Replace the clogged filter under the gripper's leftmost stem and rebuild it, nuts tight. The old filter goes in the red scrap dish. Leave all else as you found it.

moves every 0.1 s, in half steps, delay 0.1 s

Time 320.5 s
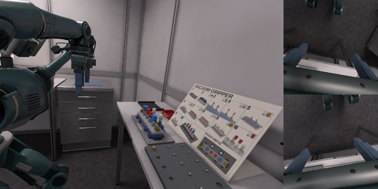C515 R443534381500600501467499594110e431493308 L424537443500600500466500594110e377496499

hold
R500496500 L500496500
R500484500e500484500 L500484500e500484500
R500468500e500466500 L500468500e500466500
R500456500e500456500 L500454500e500456500
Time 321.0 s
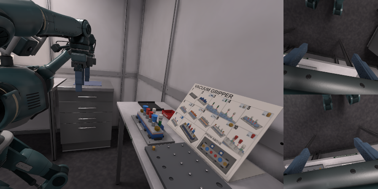C515 R443532381500600501467499594110e431492308 L424534443500600500466500594110e377495499

R500448500e498456501 L500448500e499454498
R500450500e498456501 L500452500e499456498
R500454500e500458500 L500456500e500458500
R500458500e500458500 L500458500e500458500
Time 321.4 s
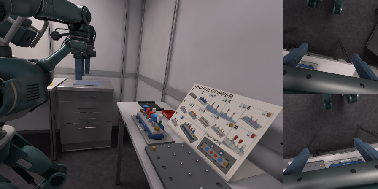C515 R443521381500600501467499594110e431482308 L424524443500600500466500594110e377485498

R500460500e500458500 L500460500e500458500
R500460500e500458500 L500460500e500458500
R500458500e500458500 L500458500e500458500
R500464500e502460499 L500462500e501460502
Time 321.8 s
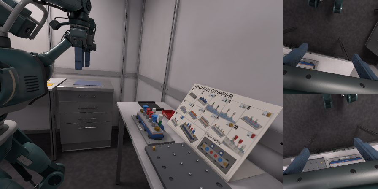C515 R443511381500600501467499594110e431471308 L424513444500600500466500594110e377474499

R500476500e503466498 L500476500e502466503
L500490500
hold
hold
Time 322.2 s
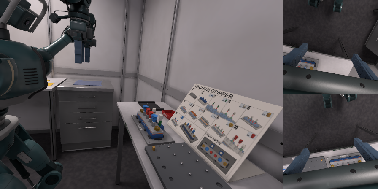C515 R443508381500600501467499594110e432467308 L424510443500600500466500594110e377469499

hold
hold
L500500500
L504500499499500498500
L510502500499502496500
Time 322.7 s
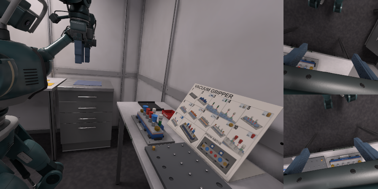C515 R443508381500600501467499594110e431467308 L424510443500600500466500594110e377469499

L519502504499506488500
L529504504499510484500
L539502504498512480500e495504506
L549502505499514474500e493502507
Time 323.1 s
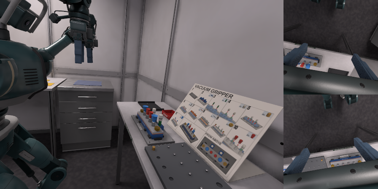C515 R443508381500600501467499594110e431467308 L430511444511599498472505596110e377471500

L558498506500518468500e492506510
L566494508501522463500e494510512
L573488510503526459500e493512515
L577482513507530454500e491512516
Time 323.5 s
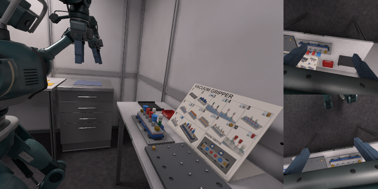C515 R443508381500600501467499594110e431467308 L444510446536593495490509599110e376472502

L580474513511534449500e490514517
L581464512517536444500e488516518
L580452510522540441500e488516518
L575442509529544436500e488520521
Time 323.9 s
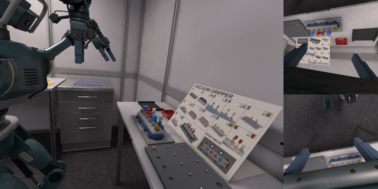C515 R443508381500600501467499594110e431467308 L461502448568573491518496598110e374476506

L566434503537546433500e486520522
L553426500544546430500e485520520
L539422490550548429500e485522520
L522422482558548426500e483524521
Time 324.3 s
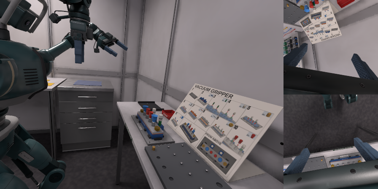C515 R443508381500600501467499594110e431467308 L472489448589542482536459584110e372479509

L505426475564548424500e483524521
L486436466569548423500e482524520
L469448456571548424500
L454464444572546425500
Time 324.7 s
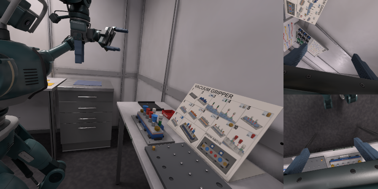C515 R443508381500600501467499594110e431467308 L472475442592504460521410539110e368483513

L444482434571546427500
L438502428565550433500
L435524428559552442500e511518505
L434548429558554450500e521520502
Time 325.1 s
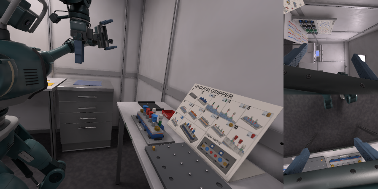C515 R443508381500600501467499594110e431467308 L458473426565490425469406486110e367489516

L437570437558554460500e527518501
L439586450559552466500e528516498
L443602467560550471500e528518498
L449614486561548475500e528520498
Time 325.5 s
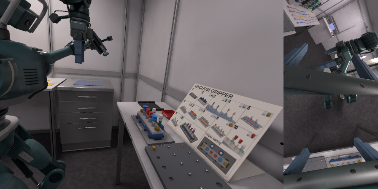C515 R443508381500600501467499594110e431467308 L445491415532515407437430467110e373493516

L459620507563544478500e525516497
L465622524562540481500e524514496
L474620540563536486500e522516497
L484612555562532488500e522518497
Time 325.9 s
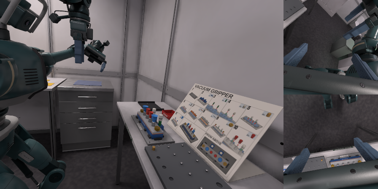C515 R443508381500600501467499594110e431467308 L438514418512548413420454463110e377495516

L491604565561528489500e521516495
L496594571558524492500e518514495
L502580577554520494500e517514496
L506568579553514495500e517514496
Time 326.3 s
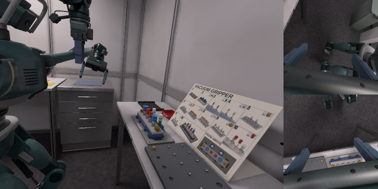C515 R443508381500600501467499594110e431467308 L437537434502583444409478465110e382500515

L507556578549512497500e517514496
L507546573545510498500e515512494
L508536568540508499500e514512495
L509528562536504499500e510512498
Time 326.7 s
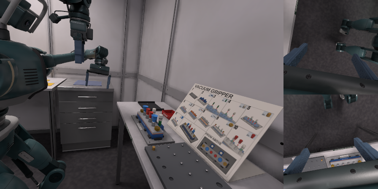C515 R443508381500600501467499594110e431467308 L438547448500596471406490466110e384503514

L509520555532502500500e511506495
L507514546527502501500e509506496
L503510537522502500500e508508497
L502506528517502500500e504506499
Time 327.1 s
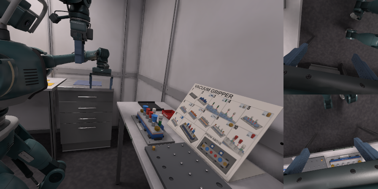C515 R443508381500600501467499594110e431467308 L440551460500600494406498467110e386505514

L502504520512502499500e503502498
L502502510507500500500
hold
hold
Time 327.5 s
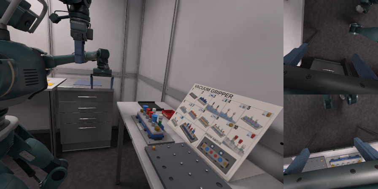C515 R443508381500600501467499594110e431467308 L440551463500600500406500467110e387505513

hold
B504500500
B513501499
B527501497
B540502496
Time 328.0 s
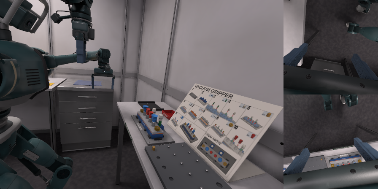C515 R445508382501600501467499594110e433467308 L443551464500600501405500467110e389505514

B550502496
B557503495
B562503495
B564503494
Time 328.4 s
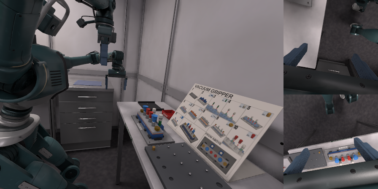C515 R469508390500600501469499595110e457467317 L468551472500600500405500469110e416505524

B562503494
B557502495
B550502496
B539502497
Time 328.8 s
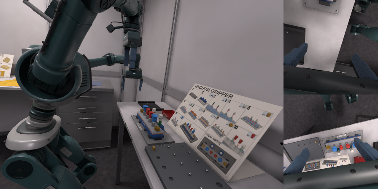C515 R490508397500600501470499595110e474467323 L490552479500600500405500470110e436505530

B527501497
B514501499
hold
hold
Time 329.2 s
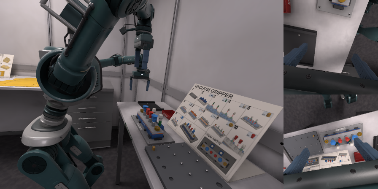C515 R500508400500600501471499596110e486467327 L500552482500600500404500471110e449505534

hold
hold
hold
hold
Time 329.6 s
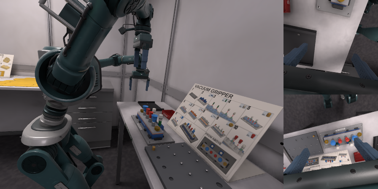C515 R499508400500600501471499596110e485467327 L500551482500600500404500471110e448505534

R502502499500502500460 L501500497500500500460
R509516492500514500460 L507502478500500500460
R519534482500530500460 L514506454500500500460
R534554472500548500460 L523508424500500500460
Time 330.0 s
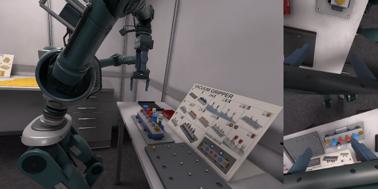C515 R501511399500600501481499598087e486469325 L501552477500600500404500471092e452505532

R545570464500562500460e501522470 L529510405500500500460
R549578459500570500468 L530512396500500500464
R546576458500572500500e512542468 L532512395
R548576460500572500500e517550469 L530512396
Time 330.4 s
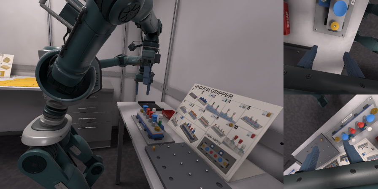C515 R510525391500600500524500597055e486472320 L507554459500600500404500471060e463504522

R548578460500572500500e520554469 L529512402
R548578460499572498500e517552471 L525508420
R548578460499570498500e516556474 L516506443
R549576461500570500500e515560475 L508504470
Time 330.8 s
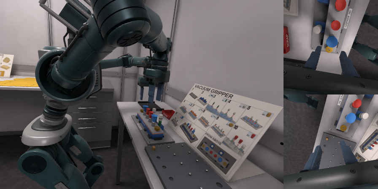C515 R521542382500600500570500571046e490484314 L513556440499600500404499471047e474504505

R545572464500568500500e511554478
R537558469499554498500
R525540480499536498500
R512520489500520500500
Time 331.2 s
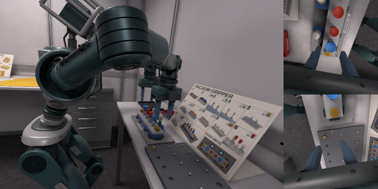C515 R529556375500600500594500535046e493494310 L514556438500600500404500471047e476504502

hold
hold
R501498502
hold
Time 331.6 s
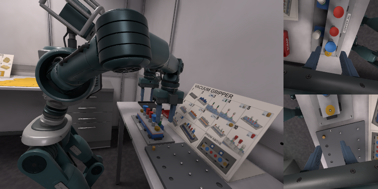C515 R530558374500600500596500529046e493495309 L513556438500600500404500471047e476504502

R500500500 L500502500
L499514503
L498530504
L498542504
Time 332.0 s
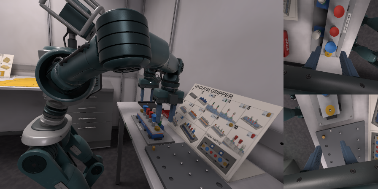C515 R530558374500600500596500529046e493495309 L513559438500600500404500471047e476506502

L498546501
L500540500
L500528500
L500514500
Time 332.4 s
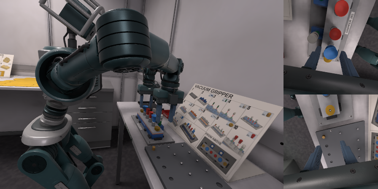C515 R530558374500600500596500529046e493495309 L513567439500600500404500471047e477510503

hold
hold
L500500500500500500473
hold
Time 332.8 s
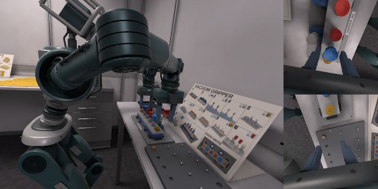C515 R530558374500600500596500529046e493495309 L513568439500600500404500471041e477510503

hold
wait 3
L500496500
L500494500
L500490500
